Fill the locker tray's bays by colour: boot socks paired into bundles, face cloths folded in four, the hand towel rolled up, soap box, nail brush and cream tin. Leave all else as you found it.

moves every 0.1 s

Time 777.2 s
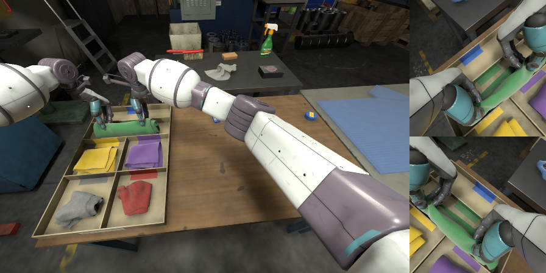C551 R426630380505584446475553581006t523545653i531572654m506571654e530578332 L383630376506584446490447416004t524454653i531429654m506430653e348558275 E494550

R500493503493500499500e492485503 L500495504493500499500
R500495501495500500500e494489503 L500496502494500499500
R501498500497500500500e498493502
hold
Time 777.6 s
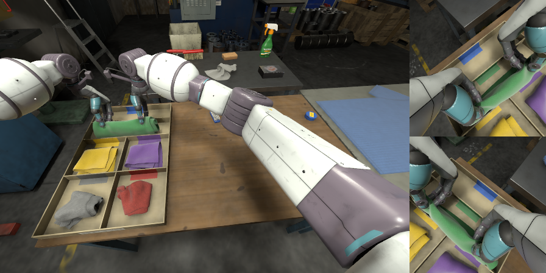C551 R426627381505579439475560576006t523545653i531571654m506571654e528573333 L383628376507579439490439421004t524454653i531429654m506431653e351558279 E494550

hold
R500500500
hold
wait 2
R500501500 L500501501
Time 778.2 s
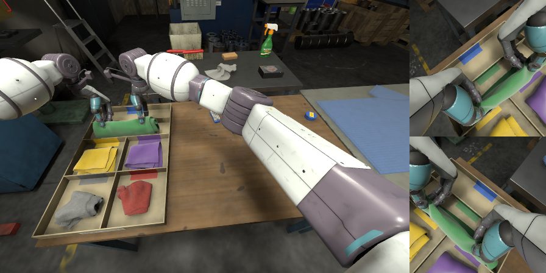C551 R426627381505579439475560576006t523545653i531571654m506571654e528573333 L383628376506579439490439421004t524454653i531429654m506431653e351558279 E494550

R500503501499500500500e498495501 L500502501499501500500
R500505502498500499500e496492502 L500504502498501500500
R499505503497500499500e494491502 L500506503497500500500
R499506503497500500500e493494501 L500507504497500500500
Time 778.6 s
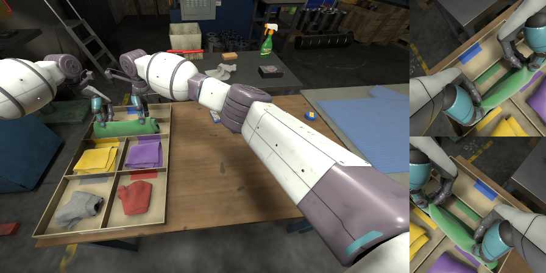C550 R426629381506577437476563574006t523545653i531571654m506571654e526571334 L383629377506577437490438422004t524454653i531429654m506431653e352558281 E494550

R499504504497500500500e494493500 L499505504497501500500
R500504503e494492500 L499504504
R499506502e495494500 L501505503
R499504504e496493501 L500504504
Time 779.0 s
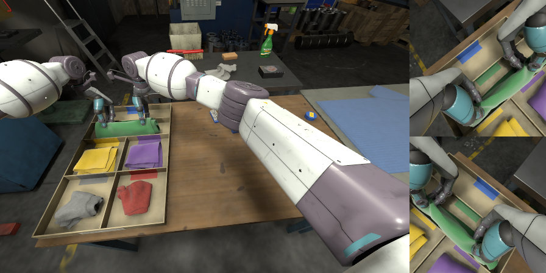C551 R426631382506575435476565572006t523545653i531571654m506571654e524568333 L383631379506576435489436424004t524454653i531429654m506431653e355559284 E494550

R499504505e495494501 L501505504499500501500
R500504505500500500500e496494501 L500505505
R500503505e496494501 L499503507500500500500
R500503505e496496500 L498503506
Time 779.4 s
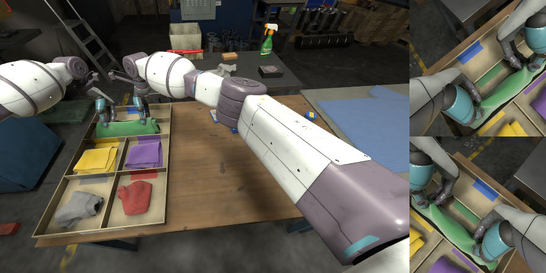C551 R426633384506575435476565572006t523545653i531571654m506571654e522566334 L383633381505575434489435425004t524454653i531429654m506431653e357560286 E494550

R500501504 L498503504
hold
R500500501
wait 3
R500501501 L500500501
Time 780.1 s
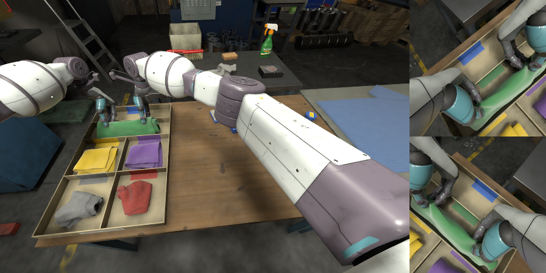C551 R425633385506576435476564573006t523545653i531571654m506571654e521565334 L382633382505575435489435424004t524454653i531429654m506431653e357560287 E494550

R500501502501500500500 L500501502501500500500
R500502504502500500500 L501501504502500500500
R500503505503500500500 L500502505503500500500
R500504505503500501500 L500502505503500500500
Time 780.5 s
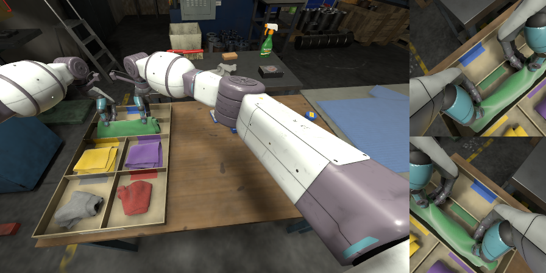C551 R426634387506577437476563574006t523545653i531571654m506571654e521565334 L382634383506577437489437423004t524454653i531429654m506431653e357560287 E494550

R500504505503500501500 L500503504503500500500
R500504505503500500500 L500503504503500500500
R499504504503500500500 L499503504503500500500
R499504504 L499503504503499500500
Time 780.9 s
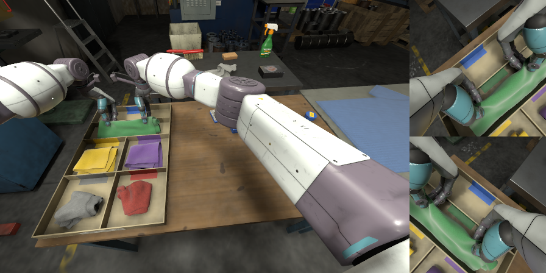C551 R425635389506580440476559577006t523545653i531571654m506571654e521566333 L382635385505580440490440420004t524454653i531429654m506431653e357561287 E494550

R500503503502500500500 L500502503
R501502502 L500501501501500500500
R501502502 L500501501
hold
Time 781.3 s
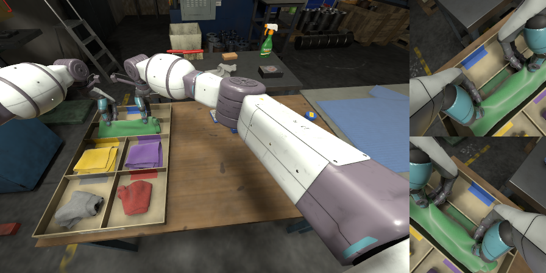C550 R425636390506581442476558578005t523545653i531571654m506570654e522566334 L382636386506581441490442419004t524454653i531429654m506431653e357561286 E494550

Ri499483494m500493497
hold
Lt500479492i498513495m500505498
Rt502528489 Lt499485495i498509497m500502499
Lt499487496i499508497
Ri498483493
hold
R501502500502500501500 L500501500502500500500i500508498
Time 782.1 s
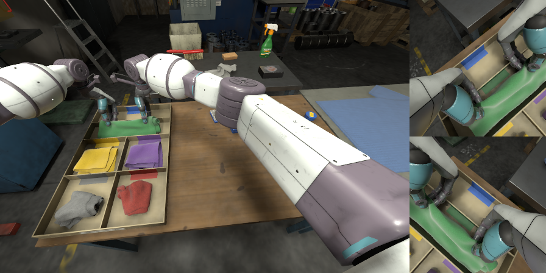C550 R425636390506581442475558578005t522545653i529571654m506569654e522566334 L382636386506581442490442419006t523455653i530428654m506431653e357561286 E494550

R501502499504500501500 L501501498504500501500
R502503497507500501500 L501502496507500501500t500485495i500510497
R502503496509500501500 L501502495509500501500t500482494i499512496m501504499
R502504495510500501500m501493496 L500502495511500501500t501480493i499513495m501505498
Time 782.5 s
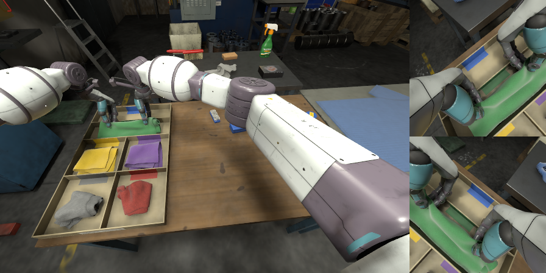C550 R425637389504587451474548584005t522545653i529571654m505570654e528567335 L383636385504587450491451413005t523455653i530428655m506430654e352562281 E494550

R502504495510500501500 L501502495511500501500t501479493i499514495
R501503495508500501500m501492496 L501502496509500500500t501476491i500516494m500507497e487497482
R501502497506500501500e511498502 L500501497506500500500t502474490i500518493
Re505497501 Lt501475490i499517493
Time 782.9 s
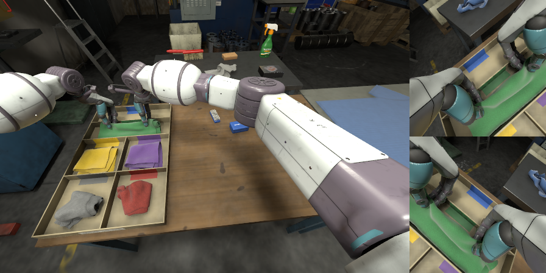C550 R426638388504592461474539589005t522545653i529572654m506571654e535567336 L383637384503592460491461408004t523453653i531428655m506430654e347561273 E494550

Rt502525491i500484494m500492497 L500501499t500482494i499513496m500505498
Rt501518494i501488496m500494498 Lt500488496i499509497m500504498
Rt500512496i501492497m500496498
Rt500513496i500491497 Lt500487496
Rt500514496i499490497m501495498
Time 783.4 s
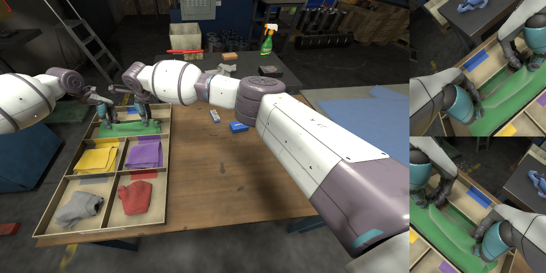C550 R426638388503592461474539588007t522545653i530572655m506571655e535567336 L383638384504592460491461408006t523454653i530427655m505430654e347561273 E494550

Rt500515496
Rt500516495
Ri500489496 L500500500501500500500
R500500499502500500500t500513496i500491497m500495498 L500499500502500500500t500489497i500509497m501503499
R500499498504500500500t500506498i500495498m500498499 L499498498504500500500t499495499i500505499m501501500
R500497497507500500500t499498499i500502499m500503499 L499497498507500500500t499503499i500498499m500496500
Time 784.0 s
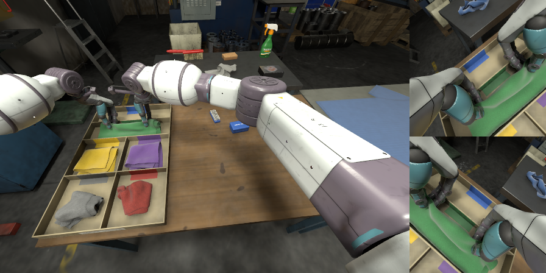C551 R426638388503593463474536589007t523544654i530572655m506572655e537567336 L383637384503593463491463407007t523455654i530427655m506429655e346561271 E494550

R499495496509500501500t499500500i500499500m500500499 L499496497510500501500t499500500i499502500m500499500
R499494496510499501500t499497500i500502500m500503500 L499495497510500501500t499503499i499499499m500497499
R500494497509499501500m500502500 L499495497508500500500t499502500m500499500
R500493499507500500500t499495499i500505499m500506499 L500494499507500500500t499506499i500496499m500496500
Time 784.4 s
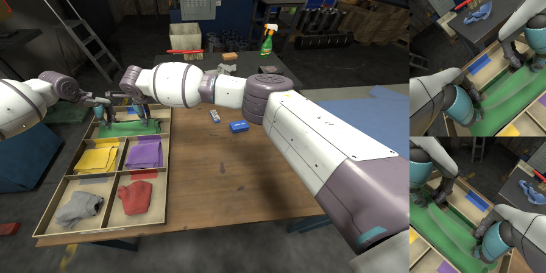C550 R426636387503597475473524593014t522540654i530575655m506575655e541565337 L382636383502597475492475403013t522459653i529426654m506426654e342560265 E494550

R500494500505500500500t499499499i500501499m500501499 L500494500506500500500t499503500i500497500m500499501
R501494501503500500500t499497499i500503500m500502500 L500493500t500504500i500496500m500496500
R501493500t500498500m500502500 L500492499502500500500t500501500i500498500m500498500
R500489501t500495501i500506501m500506501e501492502 L500489500500500500500t500504500i500496500m500495499
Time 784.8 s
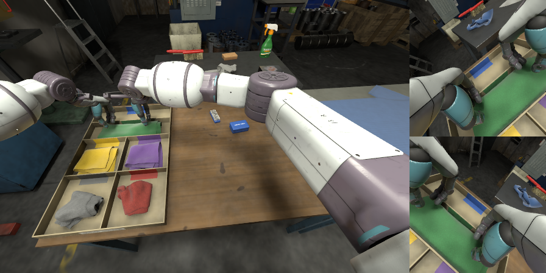C550 R426633387502598481473519594021t521537653i530579654m506578654e542564338 L383633383502598481492481402021t521463653i529422654m506422655e341559261 E494550

R500487501t500498500i500502500m500502500e500490503 L499487500t500501500i500499500m500498500
R500485501499500500500t500496500i500504500m500504500e500490502 L500485502499500500500t500504500i500496500m500496500
R500484501t500496500i500504500m500504500 L500483503499500500500t500505500i500495500m500494500
R500484501499500500500 L501484503m500495500
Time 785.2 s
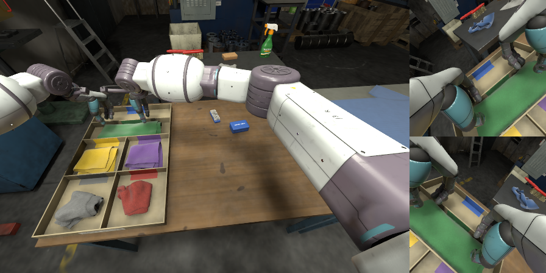C551 R426627388502598480473520594030t521533653i530584655m506584654e543560339 L382627384502598480492480402030t521467653i529417654m506417654e340557262 E494550

R501489501499500500500 L500489501498500500500
R500494501499500500500 L500493501
R500497501
hold
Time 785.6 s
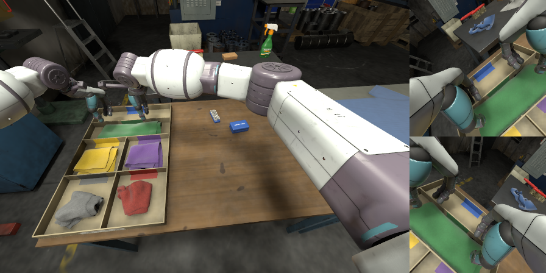C551 R426624388502598479473521594034t521531653i530585655m506586654e542559339 L382624384502598478492479403034t521469653i529415654m506414654e341557263 E494550

hold
hold
R500503498498500500500 L501504499499500500500
R500507497497500500500 L501508497497500500500t501500500i500499500
R501513495494500499500 L502513494495500499500i501500500
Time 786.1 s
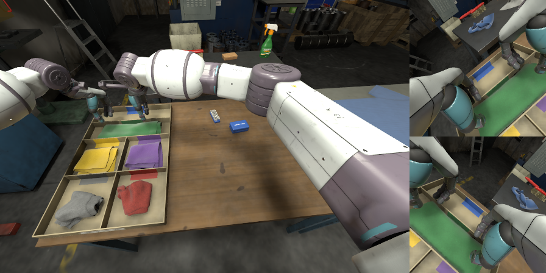C550 R426625387502597477473523594034t521531653i530586655m506586654e542560339 L383625384502597477492477403034t521469653i529415654m506414654e341557263 E494550

R501515495493500499500t501500500i500499500m500499500 L503515493493500499500t500499500i500501500m500501500
R500516495492500499500 L503517492492500499500t500497500
R499514496492501500500t500501500 L503516494492500500500t500499500
R500512497493501500500t500501500 L501514496493500500500t500499500
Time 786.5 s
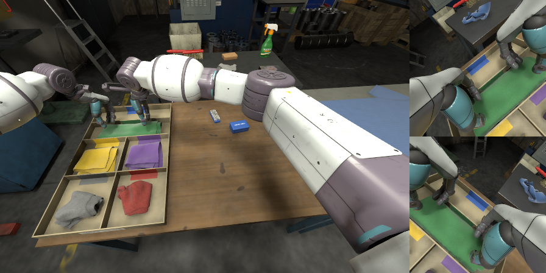C551 R426631385503594466474533591033t521531653i530585655m506585654e540564338 L384631380504594467492467406032t521468653i530415654m506415654e343559266 E494550

R500511498494500499500 L500512498494500499500t500501500
R500510499496500499500e495502499 L499511499495500499500
R500509500498500500500 L499511500e503500505
R500508500499500500500 L499509500
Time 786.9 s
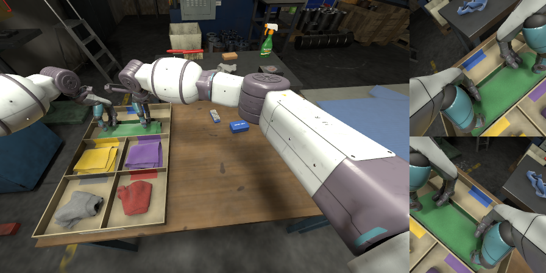C551 R426635384504592461475539588032t521532653i530585655m506585654e538565337 L384636379505592461491461408032t521468653i530416654m506415654e345560269 E494550

R500508499499500500500 L499506500499500501500
R500507499499500500500 L500507499
R500506501499500500500 L500507500499500500500
R500505501499500500500 L499505501499500500500
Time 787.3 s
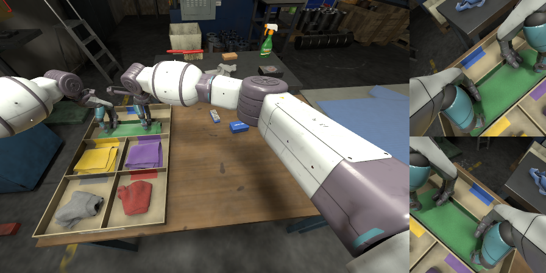C550 R426638384504591459475540588032t521532653i530584655m506584654e537567337 L383639379504591460491460409032t521468653i530416654m506416654e345561270 E494550

R499504500499500500500
L500502500499500500500
Rm500502501
Lm500498501
Rm500503501 Lm500497501
hold
Rm500504501
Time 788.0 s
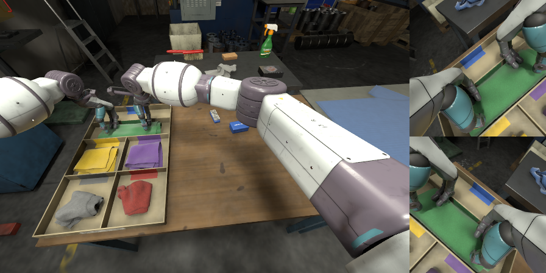C550 R426639384504591459475541588031t521532653i530584655m506583654e536567337 L383639380504591459491460409032t521468653i530416654m506417654e345561270 E494550

hold
R500502500499500500500i500501500m500504501 Lm500496500
R500502500498500500500m500504501 L499501500498500499500m500496500
R500502499497500499500m500504501 L499501499497500499500m500496501
R500503498497500499500m500504501 L499501498496500500500
R500503497496500500500 L499502498496500500500
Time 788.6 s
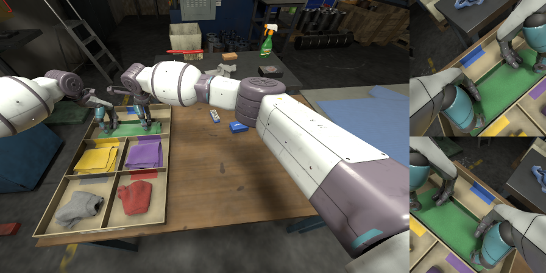C550 R426638383504590457475543587032t521532653i530585655m506585655e536567336 L383639379504590457491457410033t521468653i530416654m506414655e346561271 E494550

R501503497496500500500 L499502498496500499500
R501502497496500499500 L499501498495500499500t500499500m500501500
R500502496496500499500m500502500 L499502498495500500500t500495499i500502499m500502499
R500502496495500499500m500501500 L499501498496501500500t501493499i500504499m500503499
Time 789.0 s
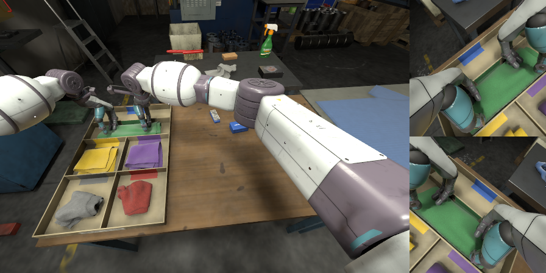C550 R426639382505588452475547585034t521532653i530585655m506587655e535568336 L383639378505588452491453412031t521467653i530416654m506415654e347561273 E494550

R501502496495500500500i500499500m500499500 L500501497496501500500t500501501i500500501m500501500
R501501496496499500500 L500500497496500499500t500504501
R501501496496499500500m500499500 L500501497496500499500m500499501
R500500497497500499500m500499500 L499500498496500500500
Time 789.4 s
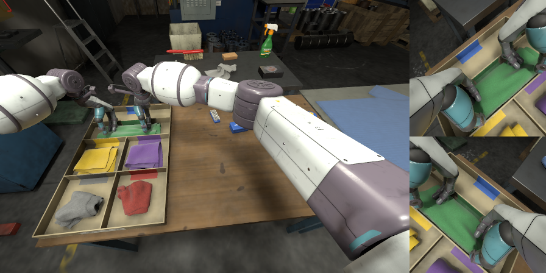C551 R426639380505585448474552582033t521532653i530584655m506586655e534569335 L383639376505585448490448415031t522468653i529416655m506416655e348562274 E494550

R500501498497500499500m500498500 L500500498497500500500
hold
R500501499499500500500 L500501499499500500500m500501500
Ri500499500
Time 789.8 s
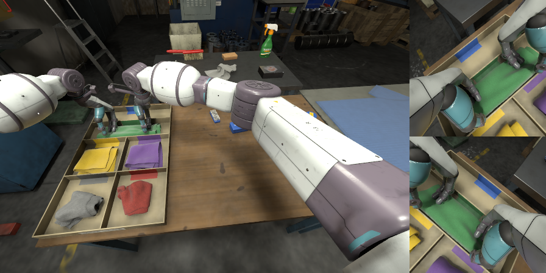C551 R426639379506584445475554580032t521532653i530584655m506584655e533569335 L383639376505584445490446416032t522468653i529416655m506415655e349562275 E494550

Lm500501499
hold
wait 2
R501500498 L500500499
R501500497499500500500 L500501498499500500500i501500499
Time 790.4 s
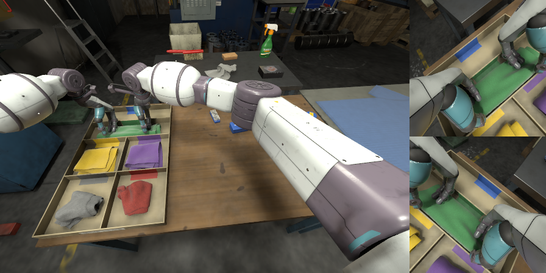C551 R427639379506584445475554580031t521532653i530583655m506584655e533569335 L383639375505583445490446417032t522468653i530416655m506416654e349562275 E494550

R501500497498500500500 L500501497498500500500m499499500
R501500497497500500500i500501500 L501501497497500500500
R500500497497500500500 L501501497497500500500m500499501
R500501496497500500500 L501500496497500500500
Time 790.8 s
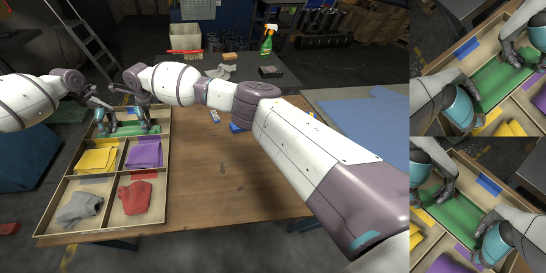C551 R427639377505582442475557578032t521532653i530584655m506584655e533570335 L383639374505581442490443419032t522468653i530416654m506416654e349562275 E494550

R499501496497500500500 L500500496497500499500
R499500496497500499500m499501499 L500500497497500499500i499500500
R500500496497500499500 L500500497497500500500i499500501
R500500497497500500500i500500499 L500500497497500500500i499499501m500499500
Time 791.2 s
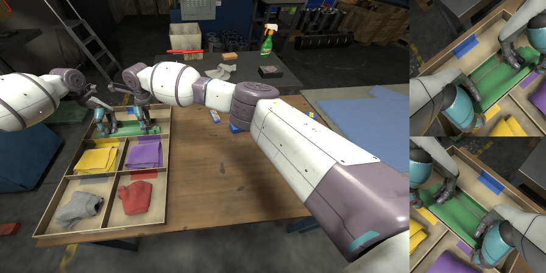C551 R427639376506579439475560576032t521532653i530585655m505585654e532570335 L383639373506579439490440421032t522468653i530415655m506416655e349562276 E494550

R501501498497500500500m500501500 L500500497
L501500497498500500500
R500501498m501500501
Li501501500
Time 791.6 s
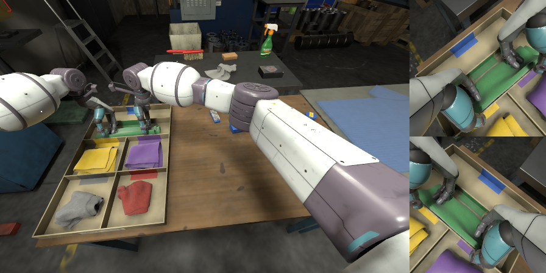C551 R427638375506578438475562575033t521532653i530585654m506585654e532570335 L384638372506578438490438422033t522468653i529415655m506415655e350562277 E494550

Ri500499501
hold
Rm500499500 Li500501499
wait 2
R500501498 Li500501500
R500501498500500500500 L500500498501500500500m500501500
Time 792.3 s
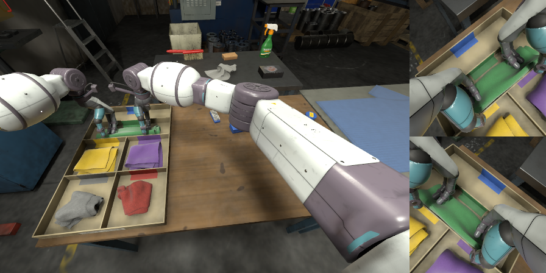C551 R427639375506578438475561575032t521532653i530585655m506585654e532570335 L384638372506578438490438422033t522468653i530415654m506415655e350562276 E494550

R500500497501501500500 L500499497502500500500
R500498497502501500500i500499500 L500498496503500500500i500502500
R500496496503500501500 L500496497
R500496497503500501500 L500495498502500500500
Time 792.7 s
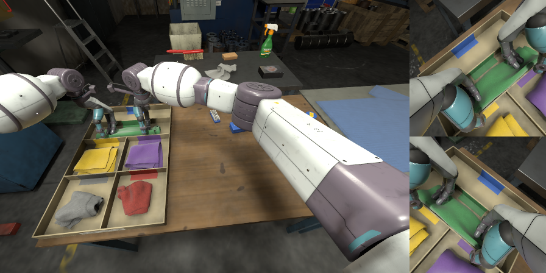C551 R427638374505580441475559577032t521532653i530585655m506585654e534570335 L384637371506580440490441420032t522468653i530416655m506415655e348561274 E494550

R500495498503500500500i500498499 L501494499503500500500
R500494499502500500500m500499500e505493503 L501494499503499500500m500502500
R500492498503500500500 L500493498503499500500e495494494
R501492499503500501500 L500492498503500500500m500501499
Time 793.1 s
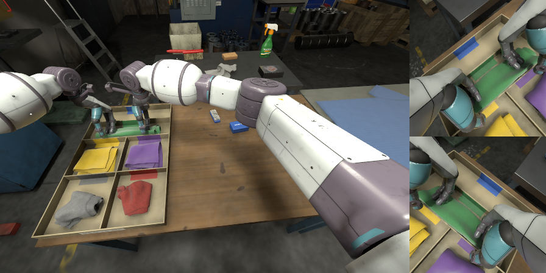C551 R427635374505583444476555580031t521532653i530583654m506584654e536568336 L384635370506583444490445417031t522468653i530417655m506417655e346560272 E494550

R500490499504500501500i500501500 L500489499505500501500i500499500
R501491499506500501500m500501500 L500490498506500501500m500499500
R500487499508500501500i500502501 L500487499507500501500
R500485500508500501500t500499500 L500485499508500500500t500501500i500499500m500498501
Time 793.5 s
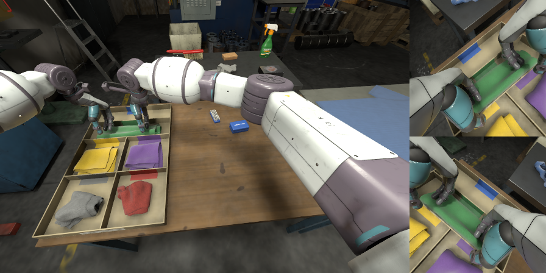C551 R427631374504588452475547584032t521532653i530585655m506585654e540566337 L384630370504587451491452413032t522468653i530416655m506416654e343558267 E494550

R499482501508500500500i500501500 L500483499509500500500m500499500
R499482501508500500500 L499483499508500500500
R499484500507500501500 L498485500507500501500
R500489500505500501500 L499490500505500501500
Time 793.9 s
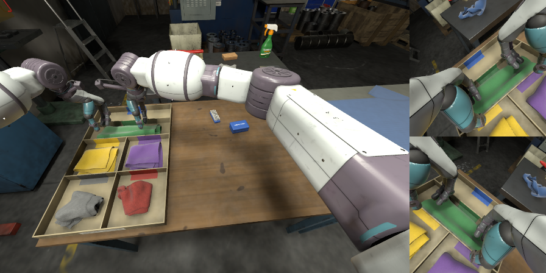C550 R427625375503592461474538589033t521531653i530585654m506585654e543562338 L383624371504592461491462408034t521469653i530415655m506415654e340556261 E494550

L500494500
hold
hold
R499500500
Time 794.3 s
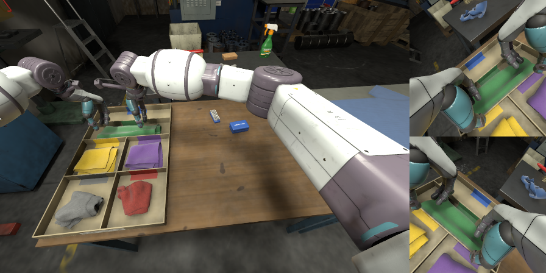C551 R427624375503593462474537589033t521531653i530585654m506585654e544561338 L383623371503593462491463408034t521469653i530415655m506415654e339555260 E494550

hold
L500500500
hold
hold
R512498501501499500500t500499500m500501500 L505499501501502499500t500501500i500499500m500499500
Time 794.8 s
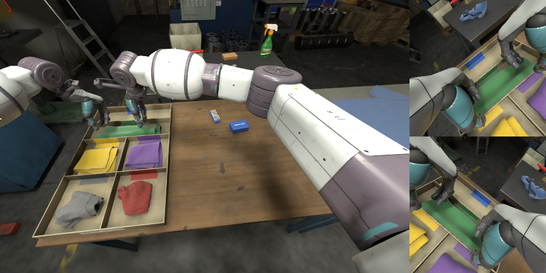C550 R426624375503593462474537589033t521531653i530585654m506585654e543561338 L383623371503593462491463408034t521469653i530415655m506415654e339555260 E494550

R525496502503499500500t500498500i500502500m500502500e527495503 L511496501503503499500i500498500m500498500
R540492504504498501500e543493503 L519493502504505499500t500502500i500498500m500498500
R549490505505496501500m500502500e551493501 L525491502505507500500
R554489506505496501500t500499500i500501500m500502500e556494498 L529491502506508499500t500503500i500498500m500498500e501497503
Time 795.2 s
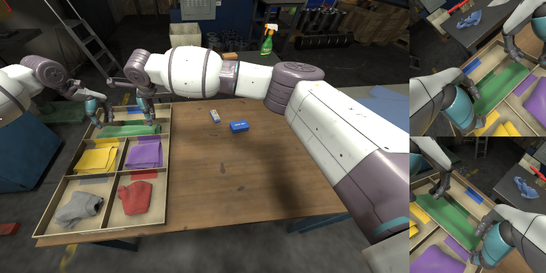C550 R440621376503595468471532590037t521529653i530587654m506587654e559559339 L390621372502594467485468407037t521471653i530413655m506413654e339555260 E494550

R554490505505496500500t500498500i500501500e556494495 L530493501506508499500t500501500i500499500
R553491505505496500500i500502500m500502500e555494493 L530494502506508499500t500503500i500497500m500497500
R553491505506496500500m500501500e554494490 L530495503506508499500t500501500i500499500m500499500
R554493504505496500500t500498500i500502500m500502500e554495487 L531496503505508498500t500503500i500497500m500497500
